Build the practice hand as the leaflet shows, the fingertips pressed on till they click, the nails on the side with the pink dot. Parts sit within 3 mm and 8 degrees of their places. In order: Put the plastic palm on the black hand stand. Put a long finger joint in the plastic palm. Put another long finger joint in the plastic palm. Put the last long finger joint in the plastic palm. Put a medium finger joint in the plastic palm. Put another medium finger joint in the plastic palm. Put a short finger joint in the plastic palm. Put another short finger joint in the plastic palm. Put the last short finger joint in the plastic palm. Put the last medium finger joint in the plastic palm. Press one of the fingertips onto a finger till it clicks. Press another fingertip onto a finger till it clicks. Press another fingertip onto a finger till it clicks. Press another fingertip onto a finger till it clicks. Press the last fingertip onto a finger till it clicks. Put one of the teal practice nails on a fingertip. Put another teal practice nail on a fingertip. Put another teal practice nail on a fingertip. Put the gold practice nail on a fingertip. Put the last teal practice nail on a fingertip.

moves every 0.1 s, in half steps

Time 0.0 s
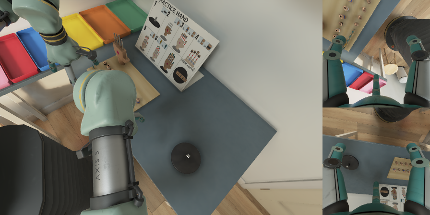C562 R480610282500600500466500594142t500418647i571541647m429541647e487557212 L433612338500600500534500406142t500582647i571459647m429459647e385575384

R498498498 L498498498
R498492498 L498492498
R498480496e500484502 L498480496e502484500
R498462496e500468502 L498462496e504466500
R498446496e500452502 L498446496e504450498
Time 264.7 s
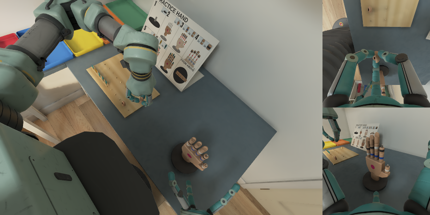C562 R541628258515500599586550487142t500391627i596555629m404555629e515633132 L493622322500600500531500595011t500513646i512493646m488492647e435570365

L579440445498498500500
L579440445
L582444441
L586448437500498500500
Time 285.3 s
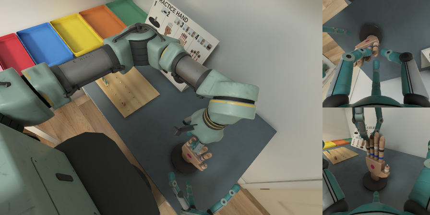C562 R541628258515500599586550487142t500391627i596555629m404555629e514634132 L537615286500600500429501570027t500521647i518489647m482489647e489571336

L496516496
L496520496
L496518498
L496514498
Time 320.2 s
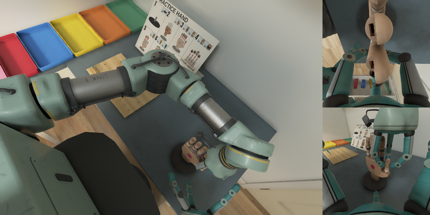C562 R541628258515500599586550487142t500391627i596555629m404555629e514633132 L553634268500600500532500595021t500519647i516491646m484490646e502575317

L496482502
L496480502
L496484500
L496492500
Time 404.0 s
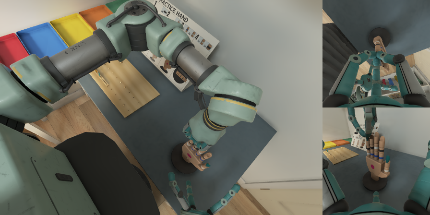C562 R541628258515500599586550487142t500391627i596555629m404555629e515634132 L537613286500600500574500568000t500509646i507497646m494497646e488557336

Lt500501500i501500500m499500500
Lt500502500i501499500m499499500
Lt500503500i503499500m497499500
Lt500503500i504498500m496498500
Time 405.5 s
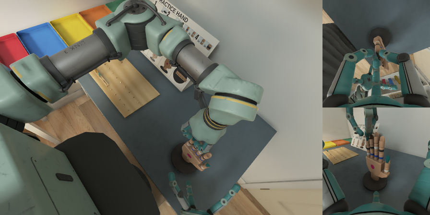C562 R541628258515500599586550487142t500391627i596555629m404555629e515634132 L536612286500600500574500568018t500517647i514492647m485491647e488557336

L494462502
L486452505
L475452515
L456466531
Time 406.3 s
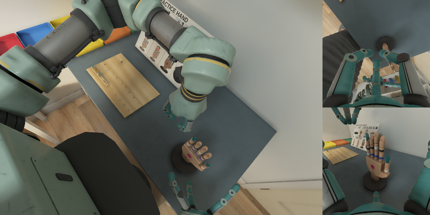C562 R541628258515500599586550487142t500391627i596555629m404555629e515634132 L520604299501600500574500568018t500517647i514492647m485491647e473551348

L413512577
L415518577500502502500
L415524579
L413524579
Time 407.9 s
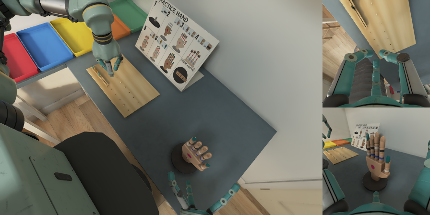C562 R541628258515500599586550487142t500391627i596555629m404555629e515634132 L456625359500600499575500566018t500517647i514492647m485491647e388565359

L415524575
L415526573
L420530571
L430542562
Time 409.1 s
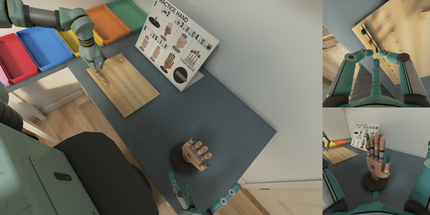C562 R541628258515500599586550487142t500391627i596555629m404555629e515634132 L432652381500600499576500565018t500517647i514492647m485491647e372571351

L498514496
L498506496
hold
hold
L500496498
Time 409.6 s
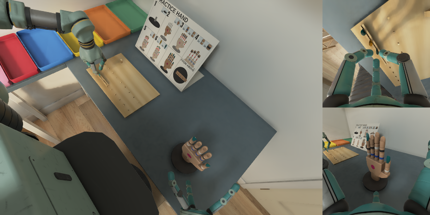C562 R541628258515500599586550487142t500391627i596555629m404555629e515634132 L432653381500600500576500565018t500517647i514492647m485491647e372572351

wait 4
L502496496
hold
L502496496
hold
hold
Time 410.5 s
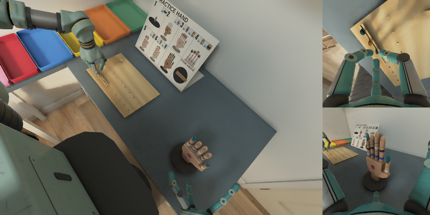C562 R541628258515500599586550487142t500391627i596555629m404555629e515634132 L433653380500600500576500565018t500517647i514492647m485491647e373572351

hold
L500500496t500503500i503498500m498499500
L498502494
L496506494t500503500
L494508494
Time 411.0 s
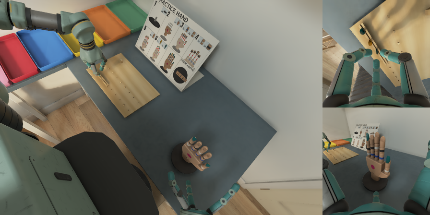C562 R541628258515500599586550487142t500391627i596555629m404555629e515634132 L432654380500600500576500565023t500520647i517490647m483490647e372572351

L496512496
L498514496
L500512498
L500510498502500502500
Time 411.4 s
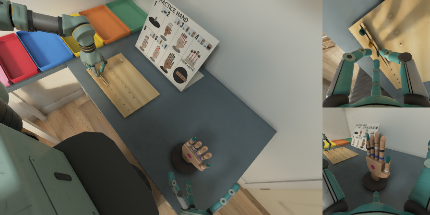C562 R541628258515500599586550487142t500391627i596555629m404555629e515634132 L432657380500600500576500566024t500520647i517490647m483490647e373572351

L500506498
L500504498
hold
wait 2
Lt500495500i496502500m504502500
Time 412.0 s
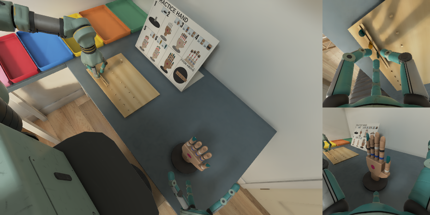C562 R541628258515500599586550487142t500391627i596555629m404555629e515634132 L432658380499600500576500565024t500520647i517490647m483490647e373573352

Li495503500m505503500
Lt500495500
L500496498t500495500i495503500m505503500
Lt500495500i495503500m505503500
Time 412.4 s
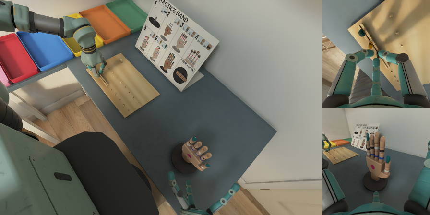C562 R541628258515500599586550487142t500391627i596555629m404555629e515634132 L432658380499600500576500565012t500514647i513493647m488493647e374573352

Lt500495500i495503500m505503500
Lt500495500i495503500m505503500
Lt500495500i495503500m506503500
Lt500499499i498501498m503502498
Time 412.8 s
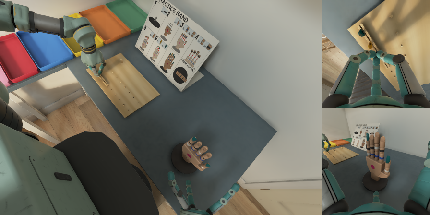C562 R541628258515500599586550487142t500391627i596555629m404555629e515634132 L432658380499600500576500565002t500509647i508495648m492495648e374573352

L500496498t500496497i494504496m507504495
Lt500492495i490506493m510507492
Lt500491495m510507493
hold
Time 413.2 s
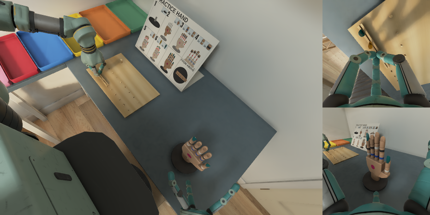C562 R541628258515500599586550487142t500391627i596555629m404555629e515634132 L432658380499600500576500565000t500509646i507496646m494496646e374573352

L500496496m509506494
hold
hold
hold
L500494498
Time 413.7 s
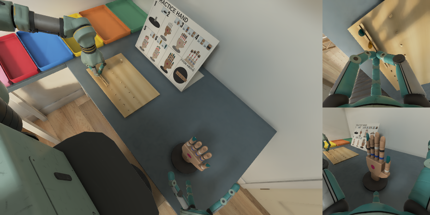C562 R541628258515500599586550487142t500391627i596555629m404555629e515634132 L432658380499600500576500565000t500509646i507496646m494496646e374573352

L500488498
L500480498
L500472496
L500464496
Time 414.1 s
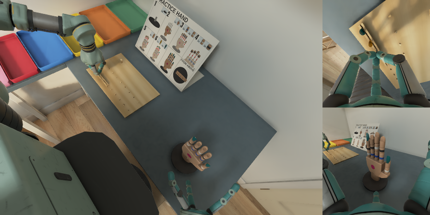C562 R541628258515500599586550487142t500391627i596555629m404555629e515634132 L432655380499600500576500565000t500509646i507496646m494496646e373572351

L500456496
L500446496i492507494m508507494
L500438494
L504432492
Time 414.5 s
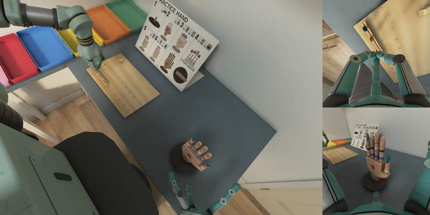C562 R541628258515500599586550487142t500391627i596555629m404555629e515634132 L432646379500600500576500565000t500509646i506496646m494496646e371571350

L511426487
L523420477
L534418468
L547424453
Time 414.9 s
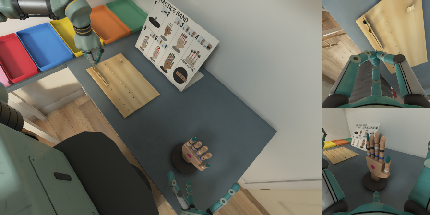C562 R541628258515500599586550487142t500391627i596555629m404555629e515634132 L436632376500600501576500565000t500509646i506496646m494496646e371569350

L560432441e537482522
Re500500500 L570444432498500500500e550478529
L576454428
L577464426
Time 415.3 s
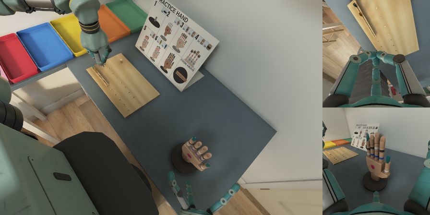C562 R541628258515500599586550487142t500391627i596555629m404555629e515634132 L449621364500600500576500565000t500509646i506496646m494496646e379565355

L577466424i493506496m508508495
L579466425
L579466425
L579464425
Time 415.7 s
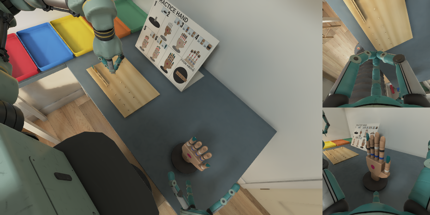C562 R541628258515500599586550487142t500391627i596555629m404555629e515634132 L464615351499600500576500566000t500509646i507496646m494497647e395562361

L579464427e603474520
L579464427e605472516
L579466427
L581466425
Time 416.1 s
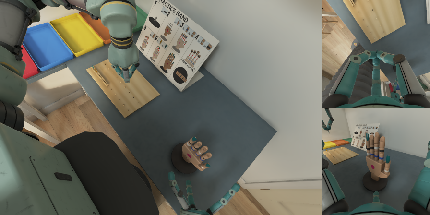C562 R541628258515500599586550487142t500391627i596555629m404555629e515633132 L479609337499600500576500565000t500509646i506496646m494497647e415557365

L583468425
L583470423
L583474421
L581474421500500498500
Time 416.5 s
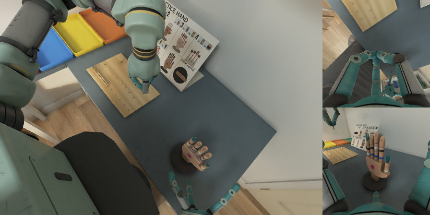C562 R541628258515500599586550487142t500391627i596555629m404555629e515633132 L495604323499600500576501566000t500509646i506496646m494497647e438553363

L579472421
L579470419
L579474417
L581478419
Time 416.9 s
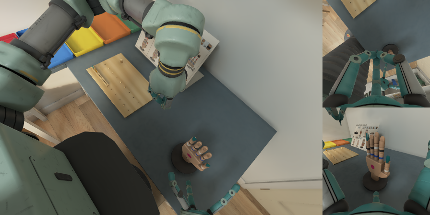C562 R541628258515500599586550487142t500391627i596555629m404555629e515633132 L510599308499600500576500565000t500509646i506496646m494497647e460549355

L581482421
L577488423
L571492424
L562494428i494506495m507508494
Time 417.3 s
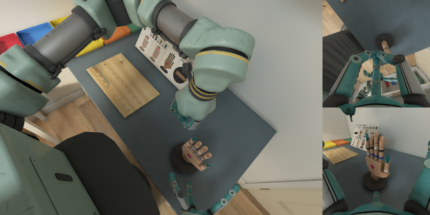C562 R541628258515500599585550487142t500391627i596555629m404555629e515633132 L526597293499600500576500565000t500509646i506496646m494497646e478547343

L556496433
L552498439
L552500443
L547500447
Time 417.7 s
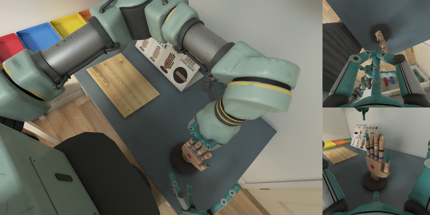C562 R541628258515500599586550487142t500391627i596555629m404555629e515633132 L537597281499600500576500566000t500509646i507497646m494497646e489546332

L541500450
L534504460
L528512468
L521522481
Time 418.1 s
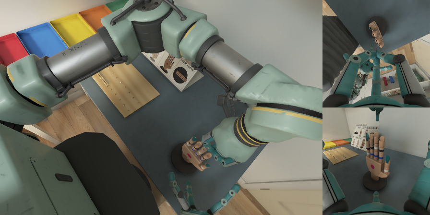C562 R541628258515500599586550487142t500391627i596555629m404555629e515633132 L545598273500600500576500565000t500509646i507497646m494497646e496546323

L513528491
L506526498
L502522502498500498500
L498514504
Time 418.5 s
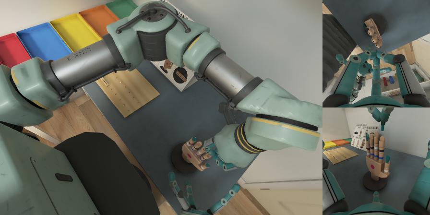C562 R541628258515500599586550487142t500391627i596555629m404555629e515633132 L547603272500600500576500565000t500509646i507497646m494497646e498550322

L496508504t500490495i495506497m506508495
L496502502
hold
hold
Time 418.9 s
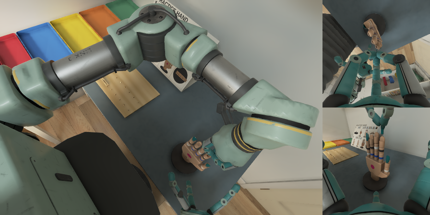C562 R541628258515500599586550487142t500391627i596555629m404555629e515633132 L547605272500600499576500565000t500509646i507497646m494497646e498551322

hold
hold
hold
L494498502
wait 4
L496500502
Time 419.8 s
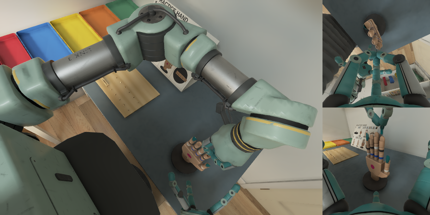C562 R541628258515500599586550487142t500391627i596555629m404555629e515633132 L546605272500600499576500566000t500509646i507497646m494497646e497551323

L496502502
L498506502
L498508502
L498508502
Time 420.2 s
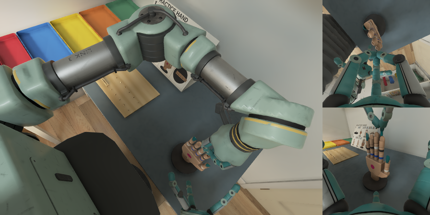C562 R541628258515500599586550487142t500391627i596555629m404555629e515633132 L547606273500600499576500566000t500509646i507497646m494497646e497552323

L498508500
L496506500
L496504500
hold
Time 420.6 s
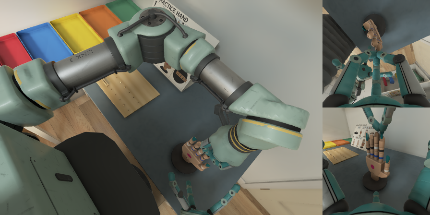C562 R541628258515500599586550487142t500391627i596555629m404555629e515633132 L547608273500600499576500565000t500509646i507497646m494497646e498553323

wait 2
L496498502
L496500502
L496502502
L496504500
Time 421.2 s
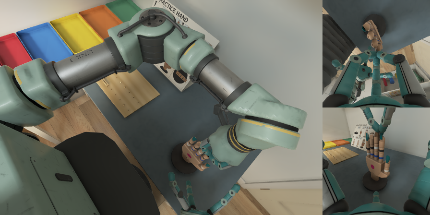C562 R541628258515500599586550487142t500391627i596555629m404555629e515633132 L546609273500600499576500565000t500509646i507497646m494497646e497554324

hold
L496500500
L496500500
hold
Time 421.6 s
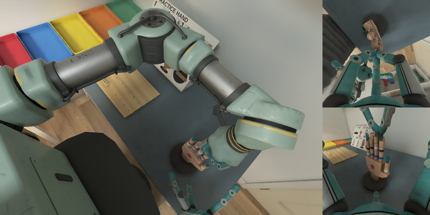C562 R541628258515500599586550487142t500391627i596555629m404555629e515633132 L546609273500600499576500565000t500509646i507497646m494497646e497554324

L496500500
hold
L498500500
Lt500490494m505507496
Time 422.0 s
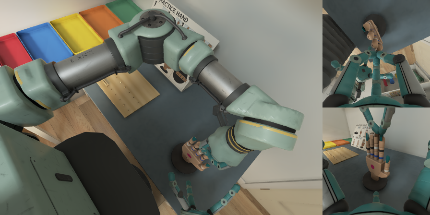C562 R541628258515500599586550487142t500391627i596555629m404555629e515633132 L546609273500600499576500566000t500509646i507497646m494497646e498554324

L498502500
hold
L498502502
hold
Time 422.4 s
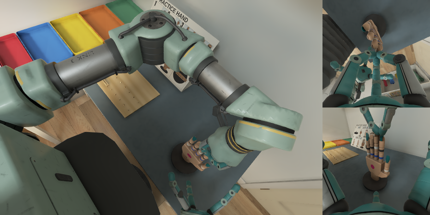C562 R541628258515500599586550487142t500391627i596555629m404555629e515633132 L547610273500600499576500565000t500509646i507497646m494497646e498555324

L496502500
L496502500
L498504500
L498502500
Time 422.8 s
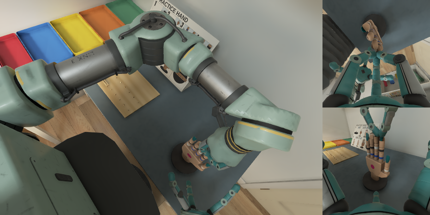C562 R541628258515500599586550487142t500391627i596555629m404555629e515633132 L547611273500600499576500566000t500509646i507497646m494497646e498555324

L498502500
hold
L496498500
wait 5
Lt500490495i496506496
Lt500495498i498503498m502503498
Lt500501500i501500500m499500500
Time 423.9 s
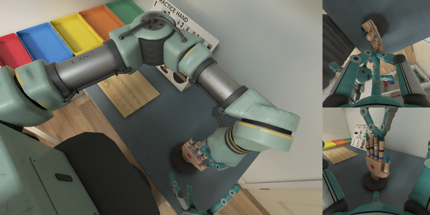C562 R541628258515500599586550487142t500391627i596555629m404555629e515633132 L546611273500600499576500565000t500509646i507497646m494497646e498555324

Lt500502500i501499500m499499500
Lt500503500i503499500m498499500
Lt500503500i504498500m497498500
Lt500506500i507496500m493496500
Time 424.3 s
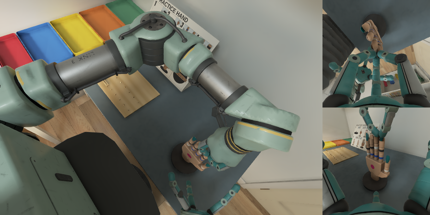C562 R541628258515500599586550487142t500391627i596555629m404555629e515633132 L547611273500600499576500566005t500513646i509495646m492495646e498556324

Lt500504500
hold
hold
hold
hold
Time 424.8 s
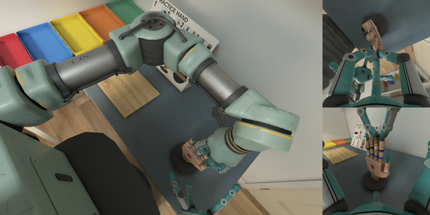C562 R541628258515500599586550487142t500391627i596555629m404555629e515633132 L547611273500600499576500565017t500517646i515492646m486492646e498556324

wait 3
L498494502
L498492500
L498488500
L496484500
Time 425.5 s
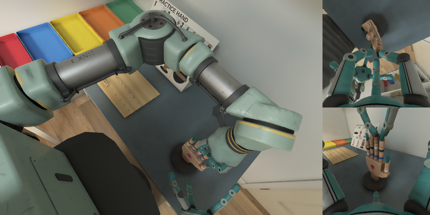C562 R541628258515500599586550487142t500391627i596555629m404555629e515633132 L547610273500600499576500566017t500517646i515492646m486492646e498555324

L496482502
L494480502
L494482500
L496484498
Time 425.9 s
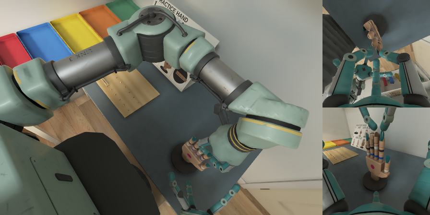C562 R541628258515500599586550487142t500391627i596555629m404555629e515633132 L546607273500600499576500566017t500517646i515492646m486492646e497553324

hold
L498494500
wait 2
Lt500496500i496502500m504502500
hold
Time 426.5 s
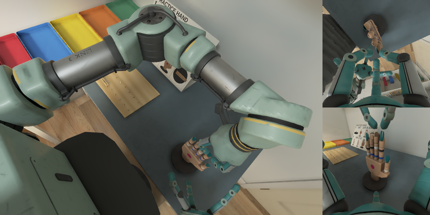C562 R541628258515500599586550487142t500391627i596555629m404555629e515633132 L546606273500600499576500565016t500516646i514492646m486492646e497552323

Lt500496500m504502500
Lt500496500i496502500m504502500
Lt500496500i496502500m504502500
Lt500496500i496502500m504502500
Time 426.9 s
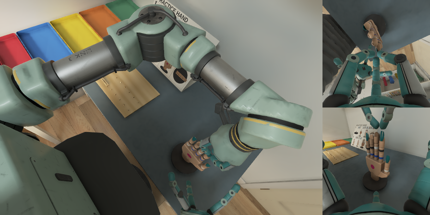C562 R541628258515500599586550487142t500391627i596555629m404555629e515633132 L546606273500600499576500565006t500511646i510495646m491495647e497552323

Lt500496500i496502500m504503500
Lt500496500i496502500m504503500
Lt500495500i496502500m504502500
L498498502t500493496i490505494m510506494
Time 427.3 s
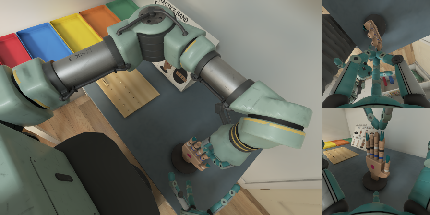C562 R541628258515500599586550487142t500391627i596555629m404555629e515633132 L546606273500600499576500566000t500508647i507496648m493496648e497552323

L500498502t500483490i479512485m522513484
Lt500474483i469518473m532519472
Lt500473482i468519471m533519470
L498498500t500474482
hold
L498500500i469518472
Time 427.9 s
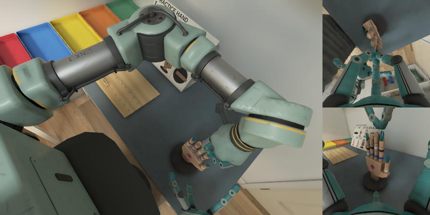C562 R541628258515500599586550487142t500391627i596555629m404555629e515633132 L547607273500600499576500565000t500505646i505497646m495497647e497552323

hold
L496502500
hold
L496502500
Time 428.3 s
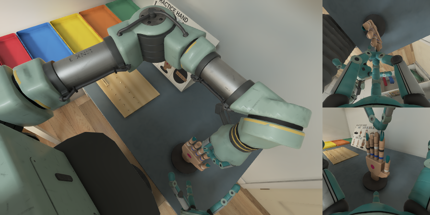C562 R541628258515500599586550487142t500391627i596555629m404555629e515633132 L547607273500600499576500565000t500505646i505497646m495497647e497552323

L498502500
L498502500
hold
hold
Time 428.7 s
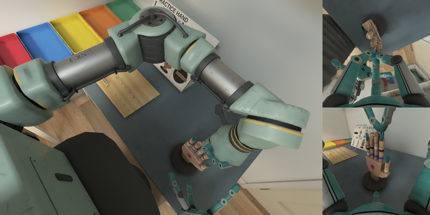C562 R541628258515500599586550487142t500391627i596555629m404555629e515633132 L547608273500600499576500566000t500505646i505497646m495497647e498553323

L496500502
hold
L498500500
L498500500t500478485i470516474m530517473
